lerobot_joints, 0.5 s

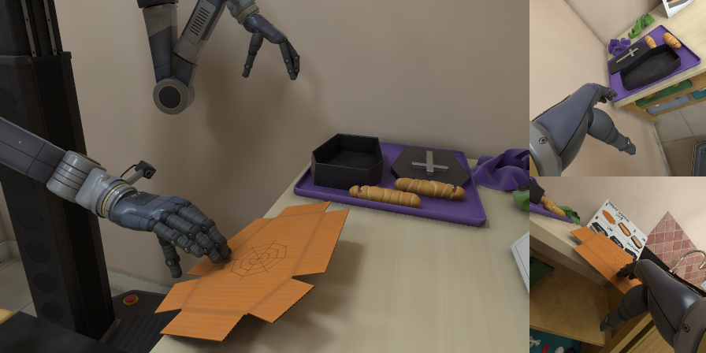R joints -24 -42 9 99 -108 -32 128, 353 -273 781, 59 -16 -79, 76 -23 62, 96, tips 15 -13 123, 21 96 126, 4 106 126, -13 107 122, -28 105 102. L joints 0 12 7 138 3 -113 -5, 369 215 992, 0 0 -100, -100 0 0, 96, tips 15 12 123, 21 -106 124, 4 -106 125, -13 -107 122, -28 -104 102. Torso joints 609. Base. Camera 527 -710 1102, -16 91 -38, 98 18 2
{"right_j1.pos": -24.3, "right_j2.pos": -41.5, "right_j3.pos": 8.8, "right_j4.pos": 98.8, "right_j5.pos": -108.3, "right_j6.pos": -32.3, "right_j7.pos": 128.4, "right_grip.pos": 100, "right_thumb_x.pos": 14.9, "right_thumb_y.pos": -12.6, "right_thumb_z.pos": 122.9, "right_index_x.pos": 20.7, "right_index_y.pos": 96.1, "right_index_z.pos": 126.4, "right_middle_x.pos": 3.9, "right_middle_y.pos": 106.4, "right_middle_z.pos": 125.7, "right_ring_x.pos": -12.5, "right_ring_y.pos": 106.8, "right_ring_z.pos": 121.8, "right_little_x.pos": -27.9, "right_little_y.pos": 104.7, "right_little_z.pos": 102.0, "left_j1.pos": -0.1, "left_j2.pos": 11.7, "left_j3.pos": 7.1, "left_j4.pos": 137.7, "left_j5.pos": 3.2, "left_j6.pos": -112.6, "left_j7.pos": -5.1, "left_grip.pos": 100, "left_thumb_x.pos": 15.0, "left_thumb_y.pos": 12.0, "left_thumb_z.pos": 123.1, "left_index_x.pos": 21.1, "left_index_y.pos": -105.7, "left_index_z.pos": 124.2, "left_middle_x.pos": 4.0, "left_middle_y.pos": -106.2, "left_middle_z.pos": 125.3, "left_ring_x.pos": -12.6, "left_ring_y.pos": -106.9, "left_ring_z.pos": 121.5, "left_little_x.pos": -28.2, "left_little_y.pos": -104.4, "left_little_z.pos": 102.2, "t1.pos": 608.6, "forward.pos": 0.0, "left.pos": 0.0, "turn_left.pos": 0.0}

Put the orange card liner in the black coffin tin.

{"right_j1.pos": -23.8, "right_j2.pos": -41.5, "right_j3.pos": 9.0, "right_j4.pos": 99.5, "right_j5.pos": -107.5, "right_j6.pos": -31.3, "right_j7.pos": 127.2, "right_grip.pos": 100, "right_thumb_x.pos": 14.9, "right_thumb_y.pos": -12.8, "right_thumb_z.pos": 123.4, "right_index_x.pos": 21.0, "right_index_y.pos": 95.8, "right_index_z.pos": 126.3, "right_middle_x.pos": 4.0, "right_middle_y.pos": 105.8, "right_middle_z.pos": 125.1, "right_ring_x.pos": -12.5, "right_ring_y.pos": 106.9, "right_ring_z.pos": 121.8, "right_little_x.pos": -28.6, "right_little_y.pos": 104.9, "right_little_z.pos": 102.0, "left_j1.pos": -0.1, "left_j2.pos": 11.7, "left_j3.pos": 7.1, "left_j4.pos": 137.7, "left_j5.pos": 3.2, "left_j6.pos": -112.6, "left_j7.pos": -5.1, "left_grip.pos": 100, "left_thumb_x.pos": 15.0, "left_thumb_y.pos": 12.0, "left_thumb_z.pos": 123.1, "left_index_x.pos": 21.1, "left_index_y.pos": -105.7, "left_index_z.pos": 124.2, "left_middle_x.pos": 4.0, "left_middle_y.pos": -106.2, "left_middle_z.pos": 125.3, "left_ring_x.pos": -12.6, "left_ring_y.pos": -106.9, "left_ring_z.pos": 121.6, "left_little_x.pos": -28.2, "left_little_y.pos": -104.4, "left_little_z.pos": 102.2, "t1.pos": 608.6, "forward.pos": 0.0, "left.pos": 0.0, "turn_left.pos": 0.0}
